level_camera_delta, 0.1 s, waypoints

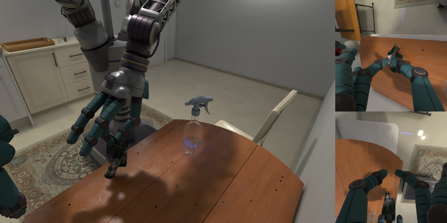R -353 413 260, -1 100 1, -80 -1 60, 24, tips 0 -27 232, 37 164 207, 0 25 234, -37 164 207. L -166 412 490, -28 91 -32, 60 42 68, 0, tips 0 14 232, 37 -124 233, 0 -14 235, -37 -124 232. Camera 1354, 1 53 85, 100 -2 0

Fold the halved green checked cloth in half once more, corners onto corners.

R501499500501500501501t500499500i500500500m500500500r500500500 L532523534495500504501t500486494i500499499m500522490r500500500
